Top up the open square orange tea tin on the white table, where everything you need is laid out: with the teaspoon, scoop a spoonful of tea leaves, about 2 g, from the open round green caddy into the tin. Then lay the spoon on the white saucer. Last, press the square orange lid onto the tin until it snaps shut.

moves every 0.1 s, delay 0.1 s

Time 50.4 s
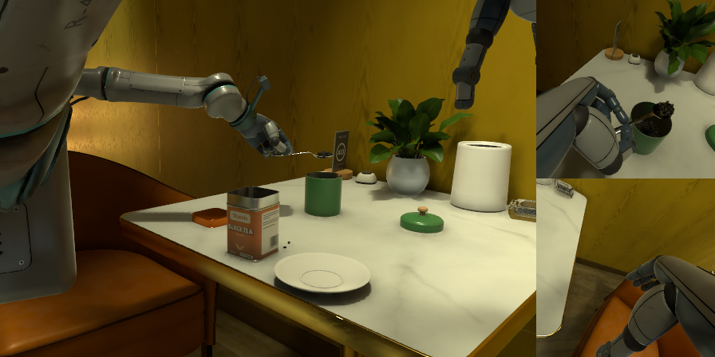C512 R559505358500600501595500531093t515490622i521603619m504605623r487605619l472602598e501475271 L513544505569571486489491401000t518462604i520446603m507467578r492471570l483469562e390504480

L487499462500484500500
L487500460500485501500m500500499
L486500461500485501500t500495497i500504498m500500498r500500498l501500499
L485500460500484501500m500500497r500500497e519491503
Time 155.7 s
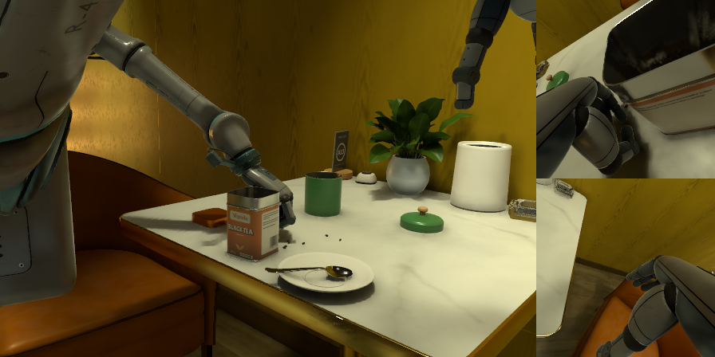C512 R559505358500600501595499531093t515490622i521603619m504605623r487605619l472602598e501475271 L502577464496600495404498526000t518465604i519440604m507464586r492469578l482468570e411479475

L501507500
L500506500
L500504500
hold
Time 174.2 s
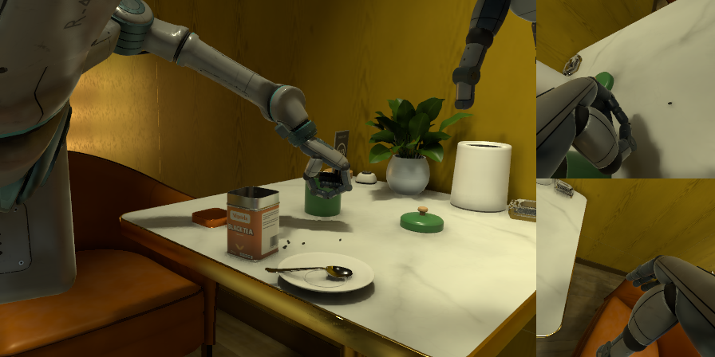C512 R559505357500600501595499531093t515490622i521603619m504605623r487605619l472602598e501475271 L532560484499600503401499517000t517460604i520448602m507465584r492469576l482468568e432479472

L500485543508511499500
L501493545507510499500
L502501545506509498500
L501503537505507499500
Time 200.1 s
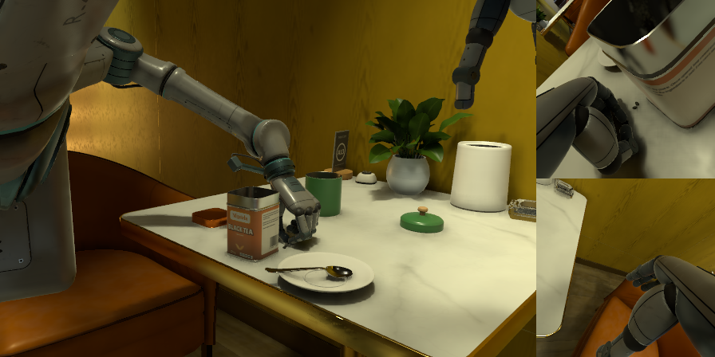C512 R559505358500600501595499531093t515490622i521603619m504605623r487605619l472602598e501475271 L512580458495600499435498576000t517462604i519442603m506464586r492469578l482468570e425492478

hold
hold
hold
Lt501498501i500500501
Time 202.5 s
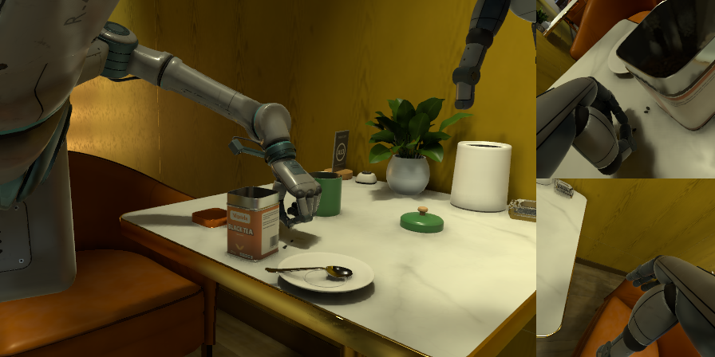C512 R559505358500600501595499531093t515490622i521603619m504605623r487605619l472602598e501475271 L513570462495600499434498575000t517461604i520448602m506465585r492469576l482468568e423489478

L515478534503492498500
L517480541504490497500
L518479546505488497500
L517480546505488497500
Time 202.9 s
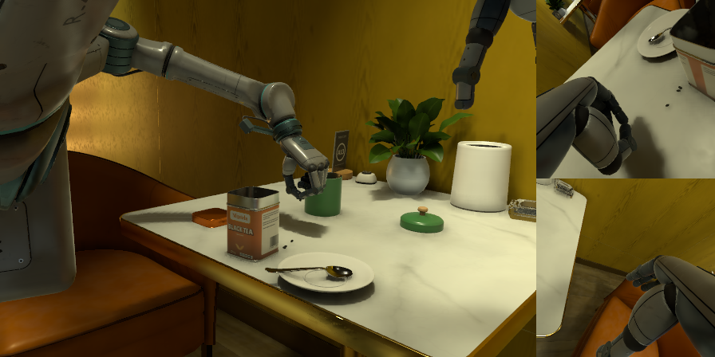C512 R559505358500600501595499531093t515490622i521603619m504605623r487605619l472602598e501475271 L520560480499600504423497564000t517461604i520448602m506465585r492469576l482468568e425487477

L516484545505488496500
L516490545505487496500
L516497544505487496500
L517500542506487496500
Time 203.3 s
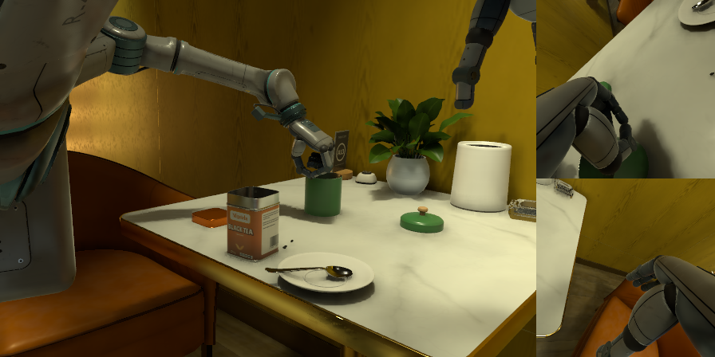C512 R559505358500600501595499531093t515490622i521603619m504605623r487605619l472602598e501475271 L527555500503599511412497548000t517461604i520448602m506465585r492469576l482468568e430488476

L515502535505488497500
L512501526504491498500
L506501514
L502501504501499499500
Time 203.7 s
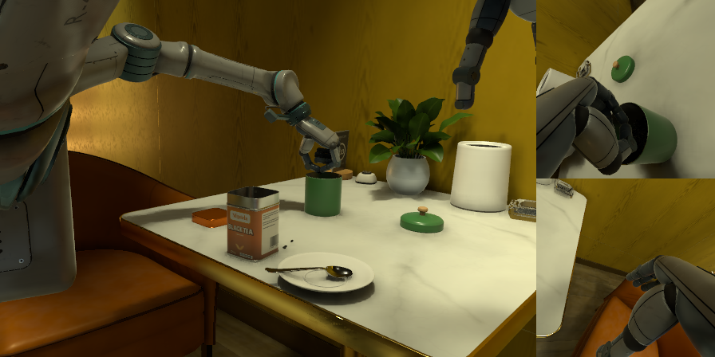C512 R559505358500600501595499531093t515490622i521603619m504605623r487605619l472602598e501475271 L532556512504599516407497536000t517461604i520448602m506465585r492469576l482468568e436491475

hold
L500500500
hold
Lt500501500i499498501
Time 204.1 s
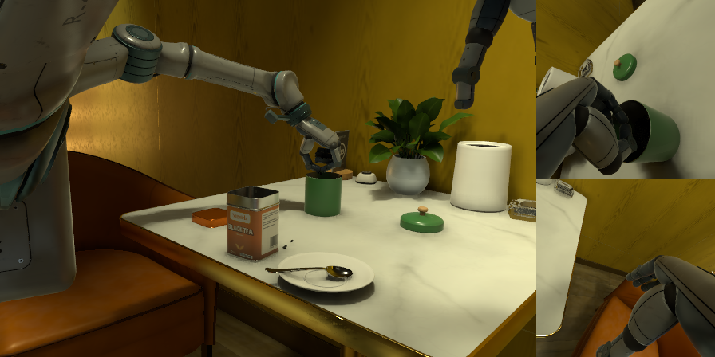C512 R559505358500600501595499531093t515490622i521603619m504605623r487605619l472602598e501475271 L532556512504599517407498536000t517461604i520448602m506465585r492469576l482468568e436491475

Lt500504500i499494502m500499501r499500501l500500502
Lt500505500i498491502m500499502r499499502l500499502
Lt501505501
Li499495501
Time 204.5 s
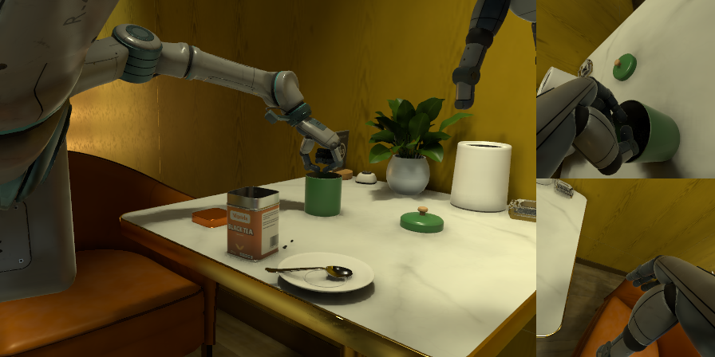C512 R559505358500600501595499531093t515490622i521603619m504605623r487605619l472602598e501475271 L532556512504599517407498536000t517465604i519440604m506464586r491469578l482468570e436491475

Lt500501500
hold
Lt500501499i500499500
Lt500501500i500499500
L500500498
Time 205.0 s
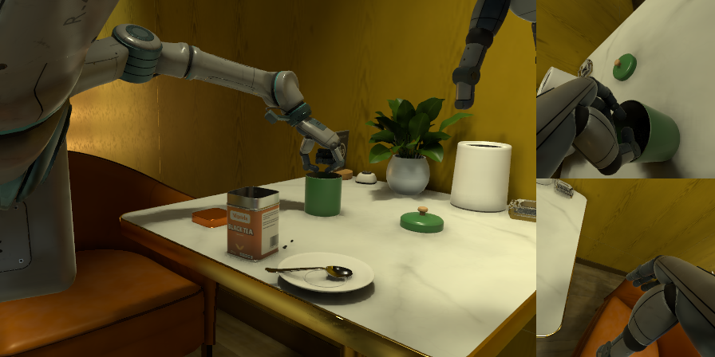C512 R559505358500600501595499531093t515490622i521603619m504605623r487605619l472602598e501475271 L532556512504599517407498536001t518467604i518438605m506464586r491468579l482467570e436491475

L497500491499502501500
L493500481498505502500
L489499468497508502500
L486497457495511503500
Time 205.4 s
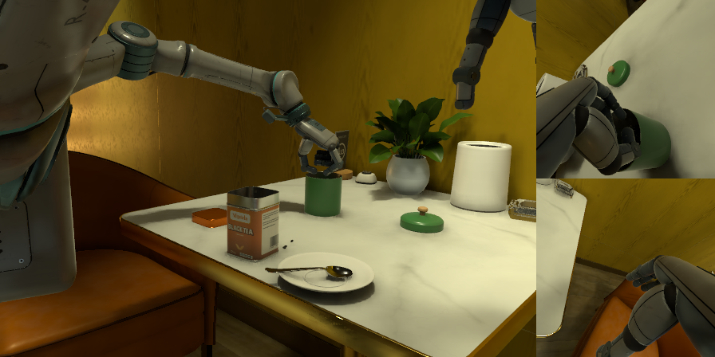C512 R559505358500600501595500531093t515490622i521603619m504605623r487605619l472602598e501475271 L529556503503599514410497543001t518467604i518437605m506464586r491468579l482467570e431489476

L484502453494512504500
L484509453495511504500
L485515455495511504500
L485520455494511504500
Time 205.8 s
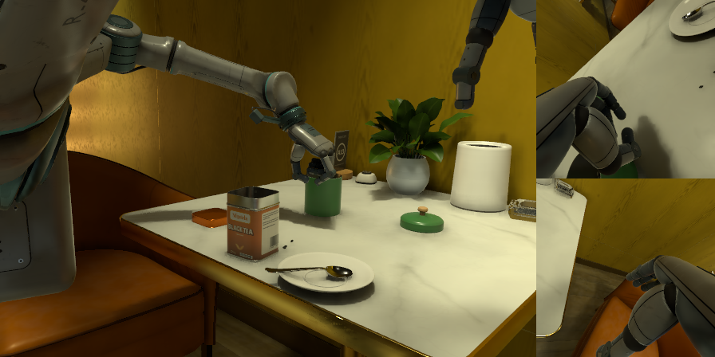C512 R559505358500600501595500531093t515490622i521603619m504605623r487605619l472602598e501475271 L522559483500600506419496558001t518467604i518437605m506464586r491468579l482467570e425486477

L485523456495510504500e497502501
L485524458495510503500e499502501
L487525465496508502500
L491526475497504502500
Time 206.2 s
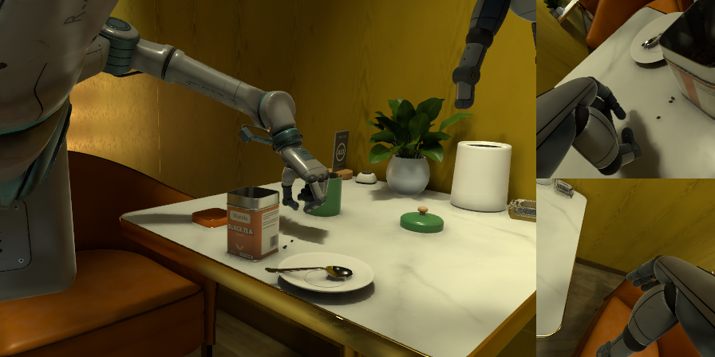C512 R559505357500600501595499531093t515490622i521603619m504605623r487605619l472602598e501474271 L516569465496600500428497569001t518467604i518437605m506464586r491468579l482467570e425488477

L494526484498502501500
L497522492
L498515497500500500500
L499510499
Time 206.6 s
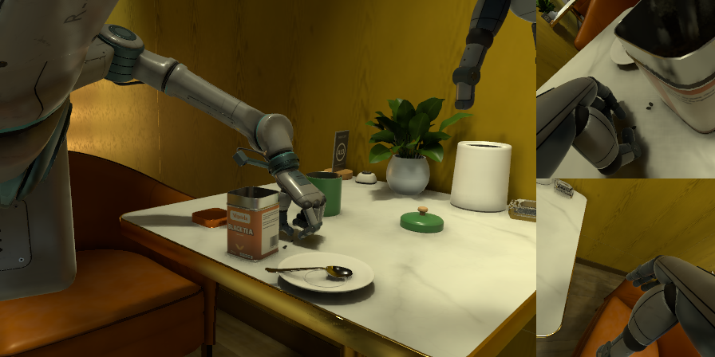C512 R559505358500600501595500531093t515490622i521603619m504605623r487605619l472602598e501475271 L515579460495600499429497571001t518467604i518437605m506464586r491468579l482467570e426491478

hold
hold
hold
hold
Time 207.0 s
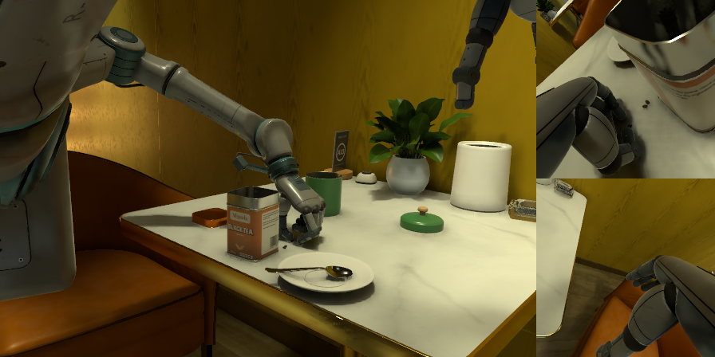C512 R559505358500600501595499531093t515490622i521603619m504605623r487605619l472602598e501475271 L515580460495600499429497571001t518467604i518438604m506464586r491468579l482467570e426492478

L499501500
L497502500
L497502500i500499501
L498502500t500499500i500500501
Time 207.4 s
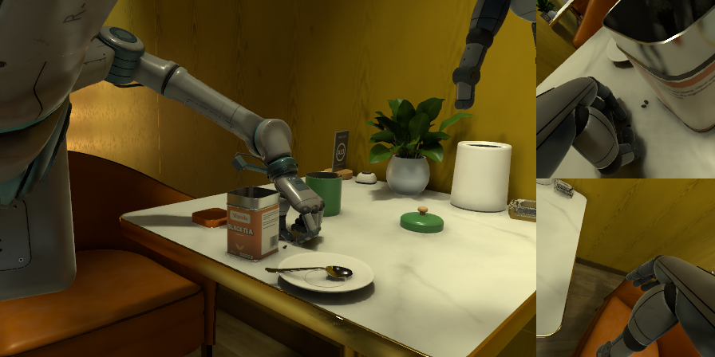C512 R559505357500600501595499531093t515490622i521603619m504605623r487605619l472602598e501475271 L514580460495600499429498571001t518467604i518438604m506464586r491468579l482467570e426492478

Li500501500
Lt500496499i500503499m500501497r500501497l501501498
Lt500496498i500504498m500502496r500501496l501501496
L499501501t500496498m500502496r500501496l502501496
Lm500502496r500501496l502501496
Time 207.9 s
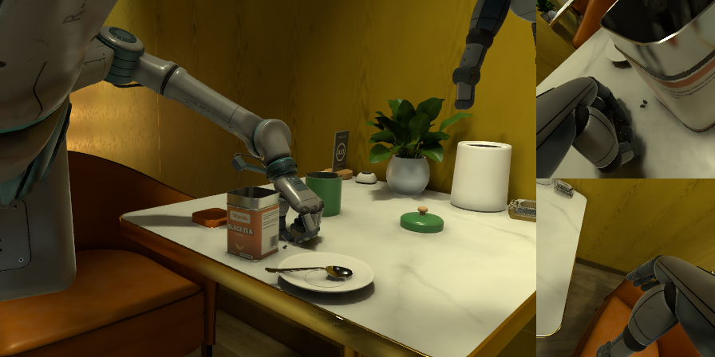C512 R559505358500600501595499531093t515490622i521603619m504605623r487605619l472602598e501475271 L514580460495600499429497571000t518463603i519441603m506465583r491469576l482468568e426492478

Lt500498500i500502500m500502496r500501496l502500496
Lt500498500m501501496r500501496l501501496
Lt500501502i500499502m500497506r500499504l499499506
Lt500500501i500501500m500497506r500499504l499499507
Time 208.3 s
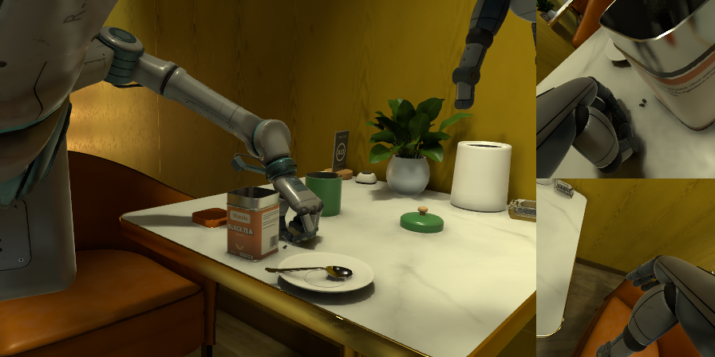C512 R559505358500600501595499531093t515490622i521603619m504605623r487605619l472602598e501475271 L514580460495600499429497571000t518461602i519443603m507467579r491470572l483469563e426492478

L500501500t500502501i500499501m499497506r500499503
Lm500499503r500499502
Lr500500501l500499502
hold
hold
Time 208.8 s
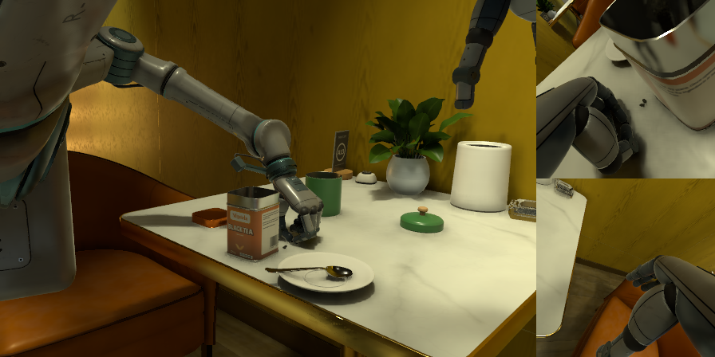C512 R559505358500600501595499531093t515490622i521603619m504605623r487605619l472602598e501475271 L514580460495600499429497571000t518462603i519443603m507464587r491469579l482468570e426492478

Li499498502
hold
Lt500496501i500504500
hold
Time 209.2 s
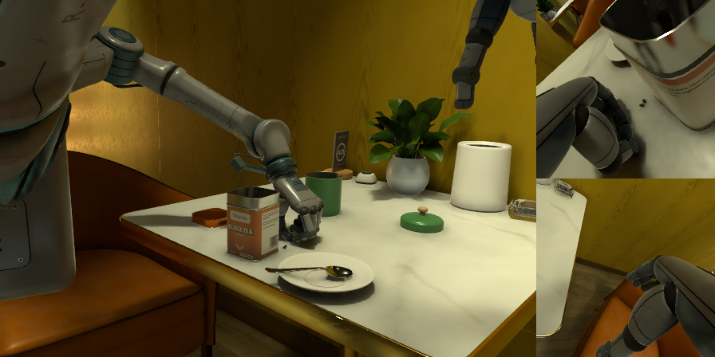C512 R559505357500600501595499531093t515490622i521603619m504605623r487605619l472602598e501475271 L514580460495600498429498571000t518462604i519443603m507464587r491469579l482468570e426492478

hold
Lt500498500i501505498
hold
Lt500501500i500502499
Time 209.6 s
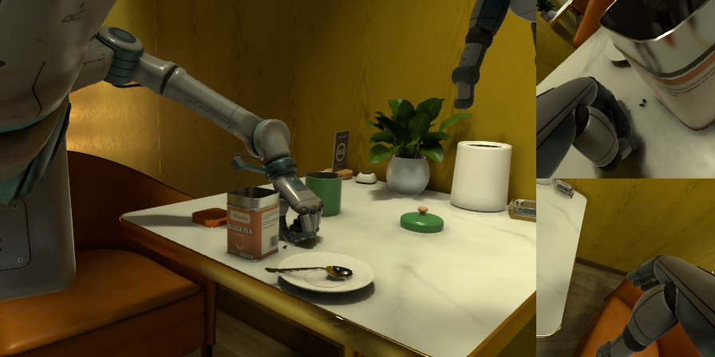C512 R559505358500600501595499531093t515490622i521603619m504605623r487605619l472602598e501475271 L513580460495600499429497571000t518459604i520448603m507464587r491469579l482468570e426492478

Lm500500499r500500498l501500500
Li500501499m500500498l501500499
L500499500r500501497
L500496500m500501498l500500499
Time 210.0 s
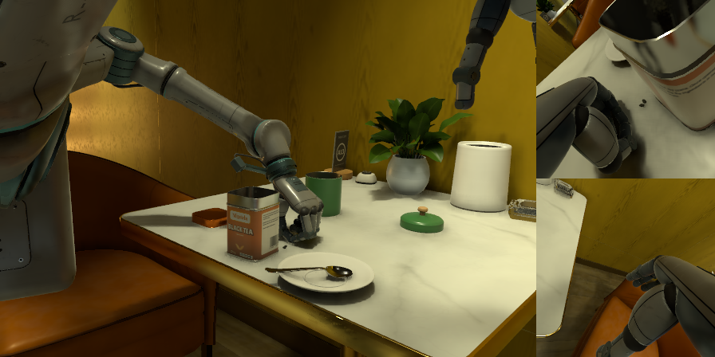C512 R559505357500600501595499531093t515490622i521603619m504605623r487605619l472602598e501475271 L514580460495600499429497571000t517460604i520448602m507464585r491469578l482468569e426492478

L500491500
L500486500
L501486499
hold
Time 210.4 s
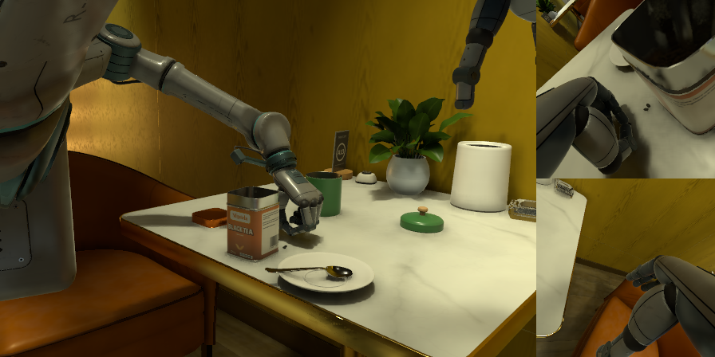C512 R559505358500600501595499531093t515490622i521603619m504605623r487605619l472602598e501475271 L514575460495600499429497570000t517460604i520448602m507465584r491469576l482468568e424490478

hold
hold
hold
hold
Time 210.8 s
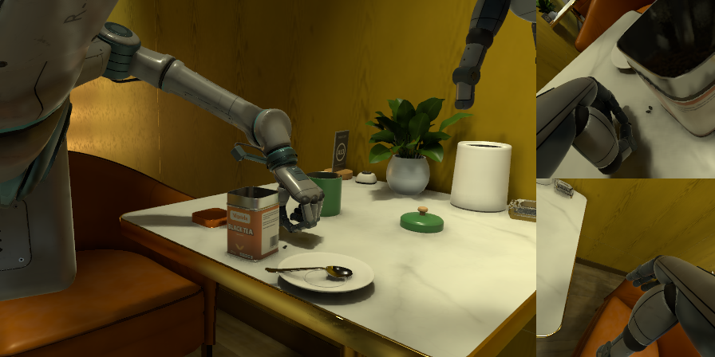C512 R559505358500600501595499531093t515490622i521603619m504605623r487605619l472602598e501475271 L514575460495600499429497571000t517460604i520448602m507465584r491469576l482468568e424490478

hold
L501494504
L503488510
L506481518501498499500i500500499
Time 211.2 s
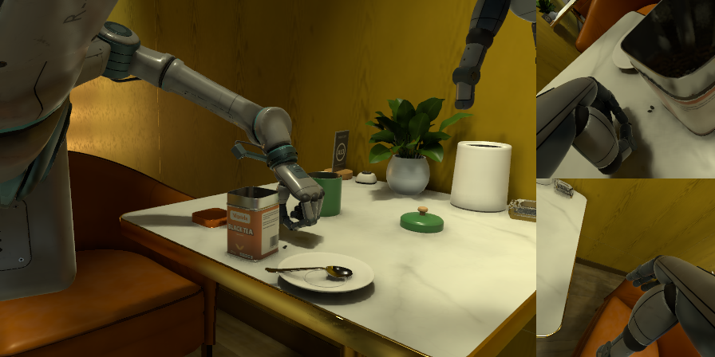C512 R559505358500600501595499531093t515490622i521603619m504605623r487605619l472602598e501475271 L514572462495600499429497571000t517460604i520448602m507465584r491469576l482468568e424489478

L508478525502496499500i500500499
L512478534503493498500i500501500
L514480539504491498500
L515480543504490497500
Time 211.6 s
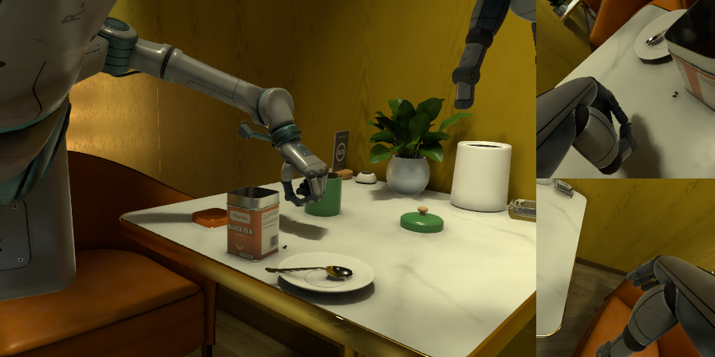C512 R559505358500600501595499531093t515490622i521603619m504605623r487605619l472602598e501475271 L519563476498600502423497563000t517460604i520448602m507465584r491469576l482468568e424487477

L517480544505490497500
L517484543505490497500
L517489543505489496500
L516497544506489496500
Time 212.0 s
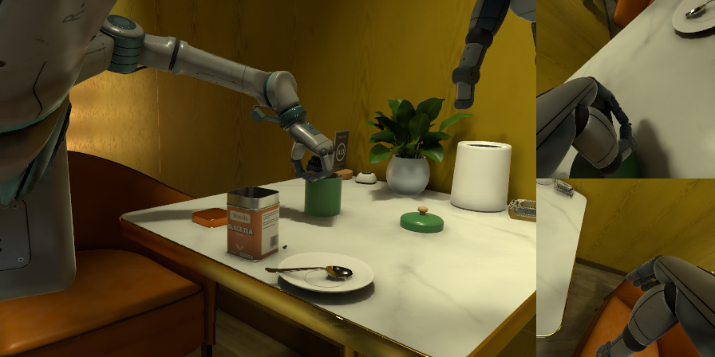C512 R559505357500600501595499531093t515490622i521603619m504605623r487605619l472602598e501475271 L526556495501600509413497550000t517461604i520448602m507465584r491469576l482468568e429487476

L516501544506489496500
L513503535505491497500
L510502524504493498500
L506501512
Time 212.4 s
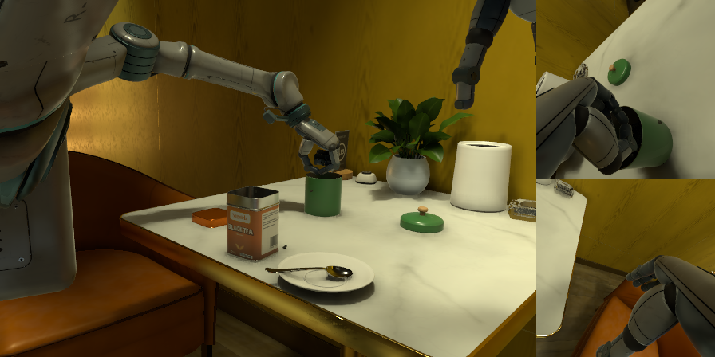C512 R559505358500600501595499531093t515490622i521603619m504605623r487605619l472602598e501475271 L532556511504599516407497537000t517461604i520448603m507465584r491469576l482468568e436491475

hold
hold
Li500500499
L500500501
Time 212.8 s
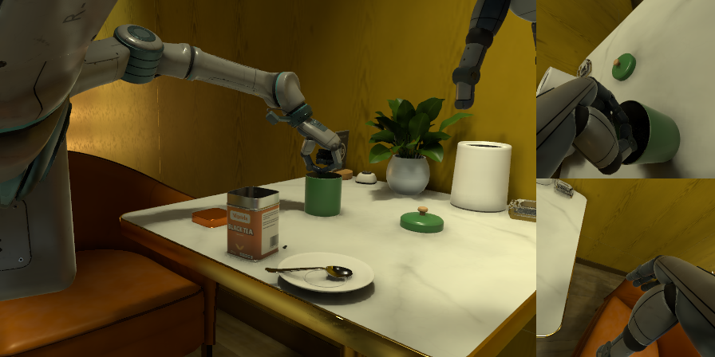C512 R559505358500600501595499531093t515490622i521603619m504605623r487605619l472602598e501475271 L532557512504598517407497537000t517461604i520448602m507465584r491469576l482468568e436491475

hold
hold
hold
Lt500502500i499497501m500499501
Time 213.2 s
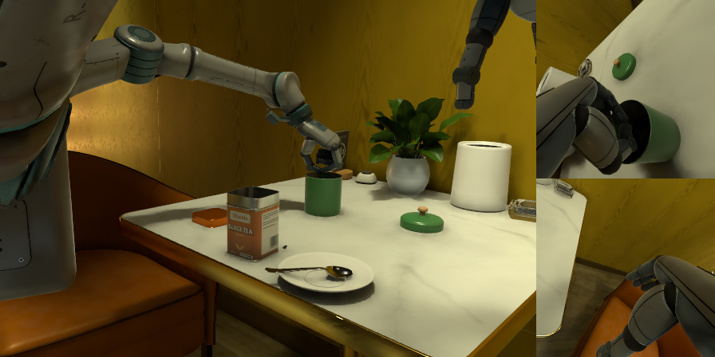C512 R559505358500600501595499531093t515490622i521603619m504605623r487605619l472602598e501475271 L532557512504598517407497537000t517461604i520448602m507465584r491469576l482468568e436491475

Lt500505500i499492502m500499502r500500501l500500502
Lt499507500i498489503r500499501
Lt500507501m499499502r500499501
hold
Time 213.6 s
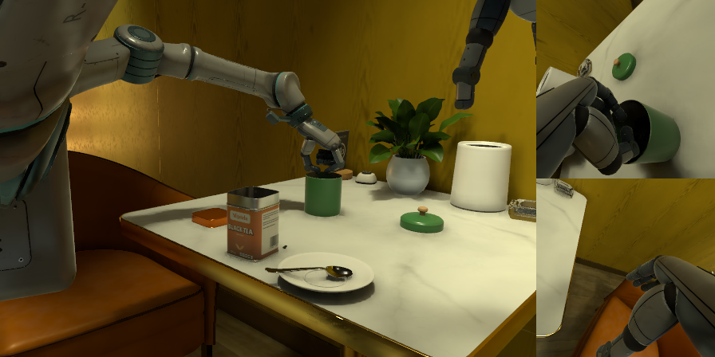C512 R559505358500600501595499531093t515490622i521603619m504605623r487605619l472602598e501475271 L532557512504598517407497537001t517467604i518438605m507464586r491469578l482468570e436491475

Lt501502500
hold
Lt500501499i500499500
hold
L499500498i500499500
L496499491499504501500
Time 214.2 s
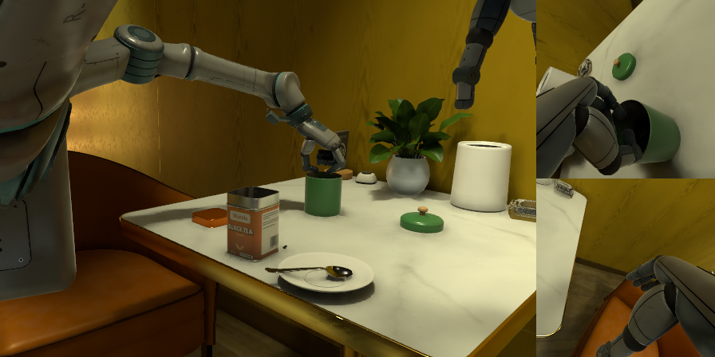C512 R559505358500600501595499531093t515490622i521603619m504605623r487605619l472602598e501475271 L532557512504598517407497537005t518469604i518436605m506463587r491468578l482468570e436491475

L493498482498509502500
L490498472497513503500
L487499464496516504500
L487499462495518504500
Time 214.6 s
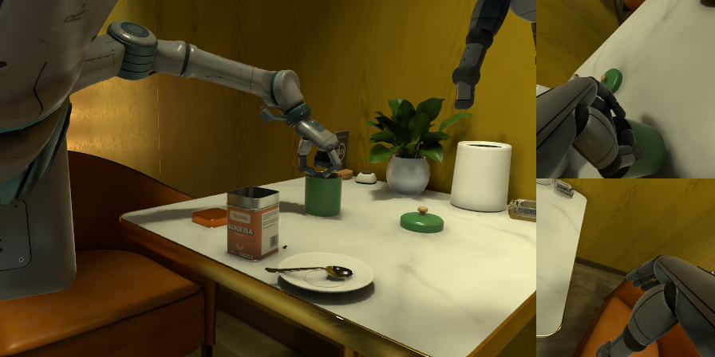C512 R559505358500600501595499531093t515490622i521603619m504605623r487605619l472602598e501475271 L528556500503599513415496553005t517469604i518436605m506463587r491468578l482468570e432489476

L486501460495519505500
L484508458495517505500
L483515455495517504500
L482518454496517504500
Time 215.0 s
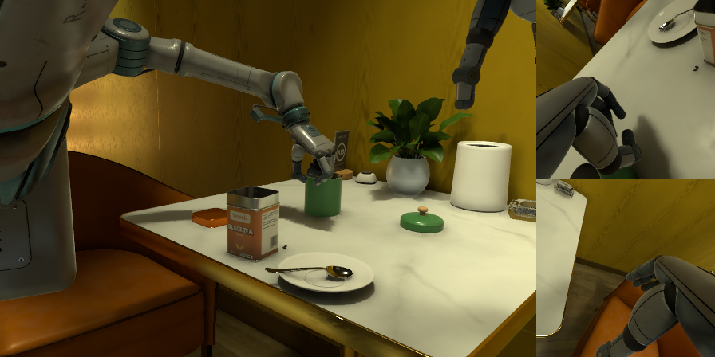C512 R559505358500600501595500531093t515490622i521603619m504605623r487605619l472602598e501475271 L521559481499600506433495574005t517469604i518436605m506463587r491468578l482468570e429488476

L482519453496516504500
L483517454496516504500
L483516456496516504500
L485519462496512504500
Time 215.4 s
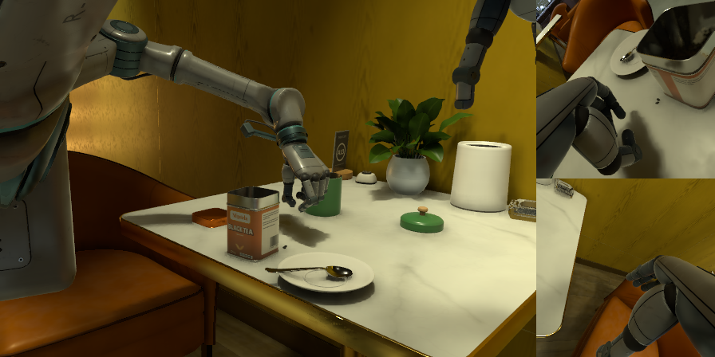C512 R559505358500600501595500531093t515490622i521603619m504605623r487605619l472602598e501475271 L514567461494600501454496589005t517469604i518436605m506463587r491468578l482468570e429489477

L488523470497508503500
L492525482e506506499
L496523492499501500500
L499516497
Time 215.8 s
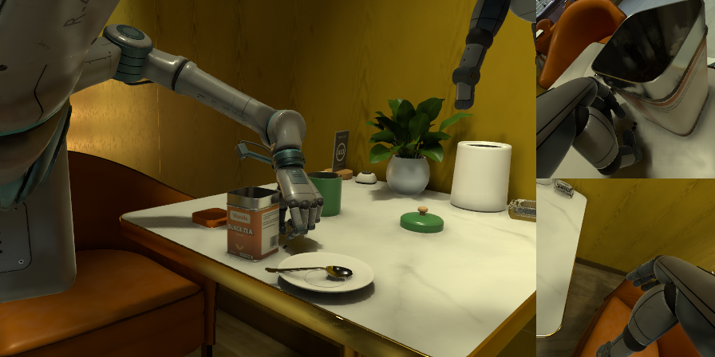C512 R559505358500600501595500532093t515490622i521603619m504605623r487605619l472602598e501475271 L510577452492600499461497592005t517469604i518436605m506463587r491468578l482468570e431492476

L501509499
L500504500
L500501500
hold
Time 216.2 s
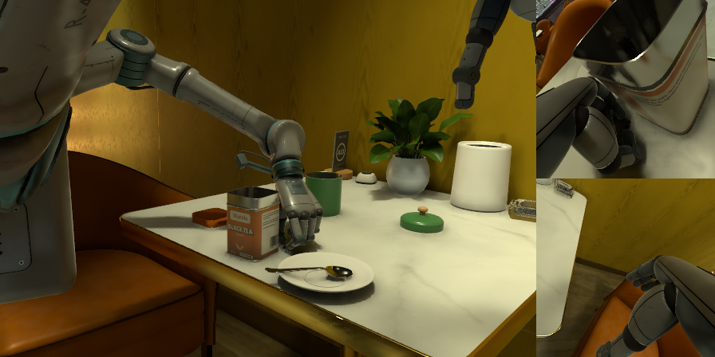C512 R559505358500600501595499531093t515490622i521603619m504605623r487605619l472602598e501475271 L510580452492600499461498592005t517469604i518436605m506463587r491468578l482468570e432493476

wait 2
L499501499
L498502499
hold
L499502500t500495501i500504500
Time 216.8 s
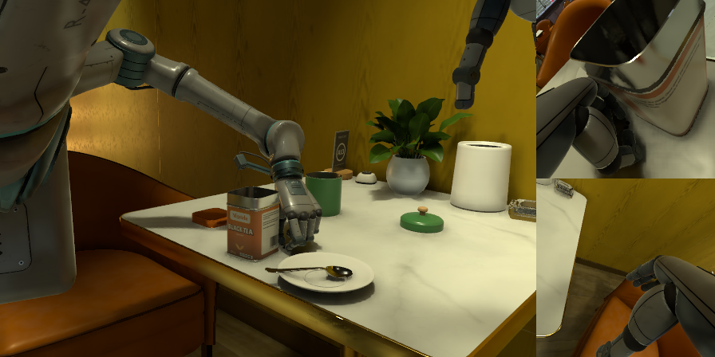C512 R559505357500600501595499531093t515490622i521603619m504605623r487605619l472602598e501475271 L510580451492600499461498592005t517469604i518436604m506463587r491468578l482468570e432493477

hold
L499501500t500496500i500504500
Lt500497500i500503500
hold
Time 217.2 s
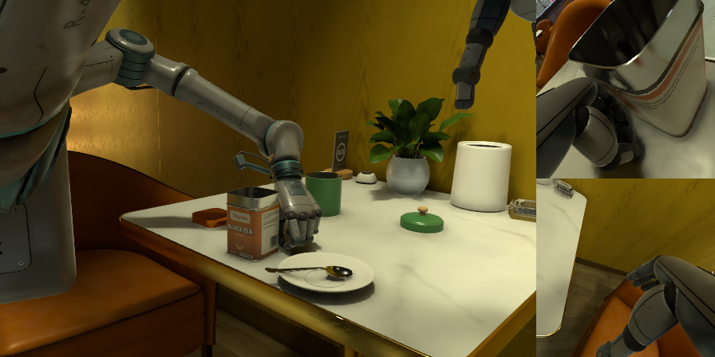C512 R559505358500600501595499531093t515490622i521603619m504605623r487605619l472602598e501475271 L509580451492600499461498592000t517465604i519440604m506463587r491468578l482468570e431493477

Lt500498500
Lt500501499i500502499m500500499
Lt500501499m500501497r500501497l501500499
Lt500501499i500502499m501502496r500501496l501500498
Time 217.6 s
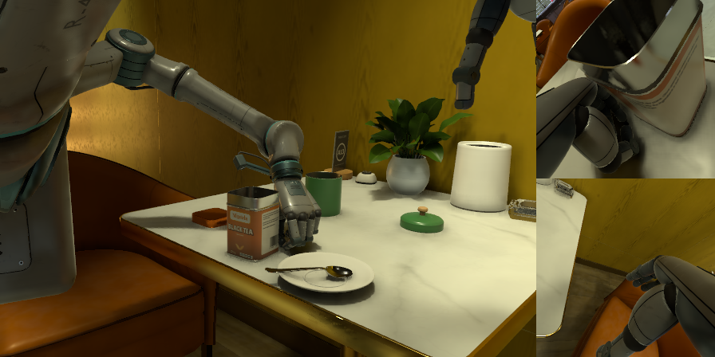C512 R559505358500600501595499531093t515490622i521603619m504605623r487605619l472602598e501475271 L509580451492600499461498592000t517464604i519442603m506464586r491468578l482468570e431493477

Lr500501496l501500497
L500500500t500499500m500501498r500501497
Lm500501498r500501497
Ll501500499
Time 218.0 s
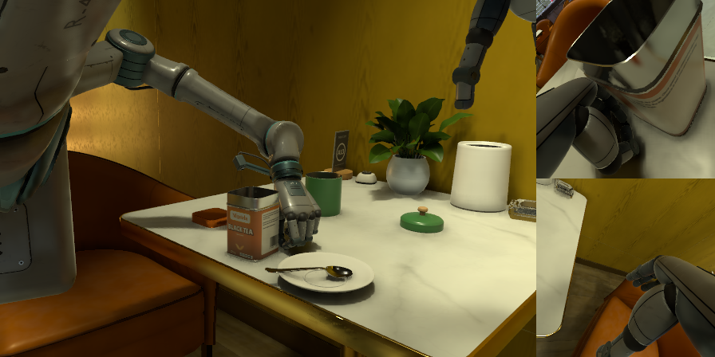C512 R559505358500600501595499531093t515490622i521603619m504605623r487605619l472602598e501475271 L509580451492600499461498592000t517463603i519443603m506465582r492470574l482468567e431493477

Lt500499500i500502500m500500499
hold
Lt500499501i500498501m500499503r500499503l500500504
Lm500499505
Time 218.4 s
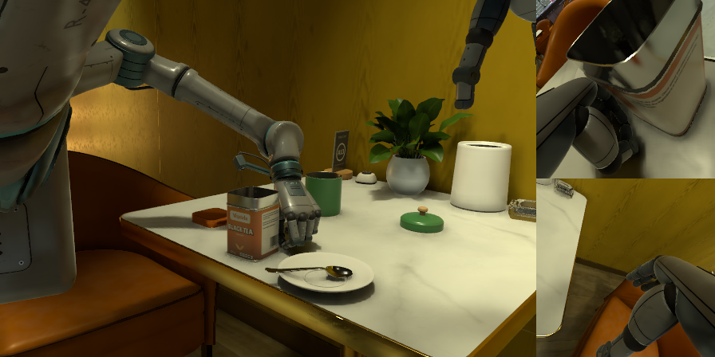C512 R559505358500600501595499531093t515490622i521603619m504605623r487605619l472602598e501475271 L509580451492600499461498592000t517462604i519444603m507465582r492470574l482469566e431493477

hold
Lt500497500i500504499m500499503r499499502l500499502
Lt500495500
hold
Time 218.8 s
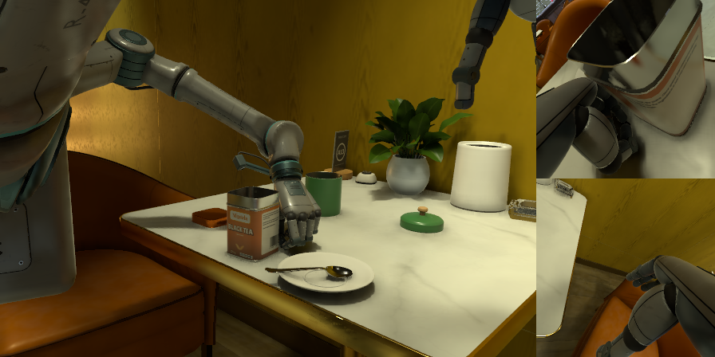C512 R559505358500600501595499531093t515490622i521603619m504605623r487605619l472602598e501475271 L509580451492600499461498592000t517460604i519445603m507464587r491468578l482468570e431493477

Li501504499
Li501505498
hold
Lt500502500i500501499
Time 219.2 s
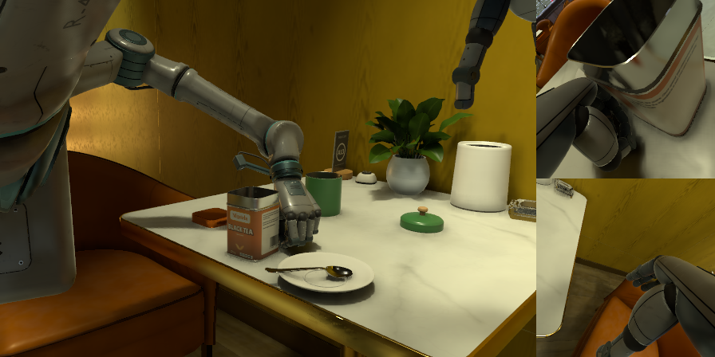C512 R559505357500600501595499531093t515490622i521603619m504605623r487605619l472602598e501475271 L509580451492600499461498592000t517458604i520448603m507464587r491468578l481468570e431493477

L500498500t500502499i500501499m500500499r500501499l501500500
L500494500m500500498r500501498l501500499
L500488500
L500485500r500501498l501500499
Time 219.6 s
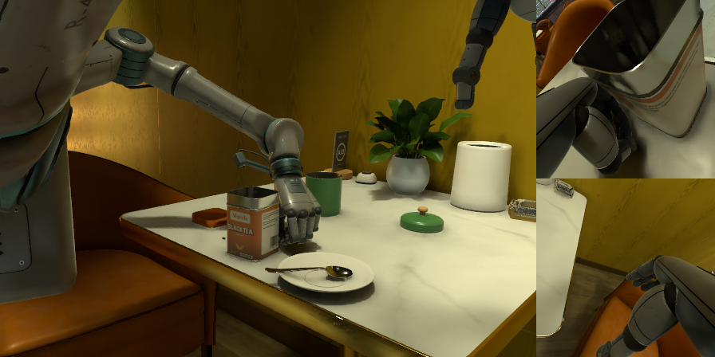C512 R559505358500600501595499531093t515490622i521603619m504605623r487605619l472602598e501475271 L509577451492600499461498592000t517461604i520448602m507464585r491469577l482468569e431492477

L500490500
Lm500501499
L500500500
hold
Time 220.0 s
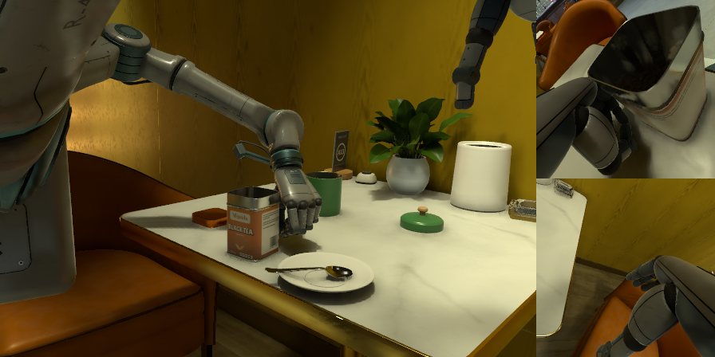C512 R559505358500600501595499531093t515490622i521603619m504605623r487605619l472602598e501475271 L509575451492600499461498592000t517461603i520448602m507465584r491469576l482468568e430491477

hold
L502493504
L504486510
L507481520501496499500
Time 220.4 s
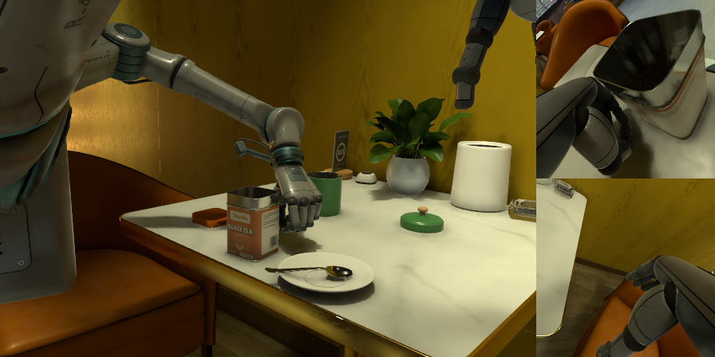C512 R559505358500600501595499531093t515490622i521603619m504605623r487605619l472602598e501475271 L510572453492600499461498592000t517461603i520448602m507465584r491469576l482468568e430490476

L511479530502492498500r500500499
L514480539503489498500
L517483545503486497500
L519484547504484496500
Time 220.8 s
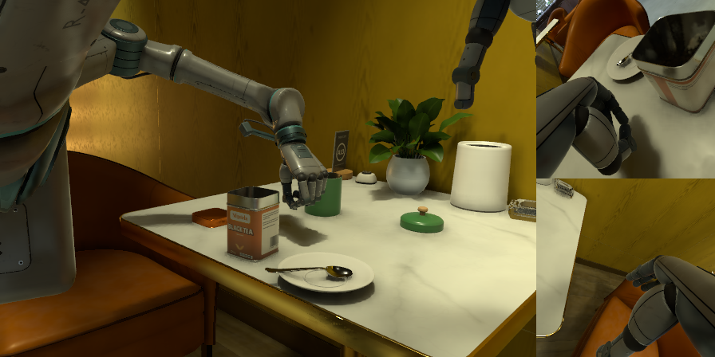C512 R559505358500600501595499531093t515490622i521603619m504605623r487605619l472602598e501475271 L516563470496600502446496584000t517461603i520448602m507465584r491469576l482468568e429488476

L518484546504484496500
L518483545504484496500
L518485544505483496500
L516492540505483496500
